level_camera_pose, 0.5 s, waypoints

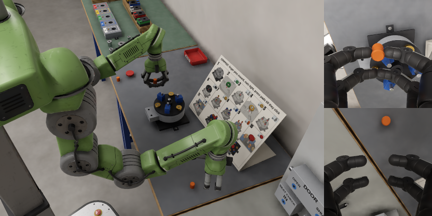R 172 913 568, 0 100 0, 16 0 99, 29, tips 18 -23 130, 18 23 131, -18 23 131, -18 -22 130. L -34 857 1032, 0 100 0, 98 0 18, 13, tips 19 14 131, 18 -15 130, -18 -6 130, -18 5 131. Base. Camera 1012, 0 70 72, 100 1 0
R543728392500600500516500599029t500500500i500500500m500500500r500500500 L492714508500600500598500518013t500500500i500500500m500500500r500500500 B500500500

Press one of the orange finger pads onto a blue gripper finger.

Rm500500499 L499714497500600500599500516000t500495498i500508495m500508495r500491495
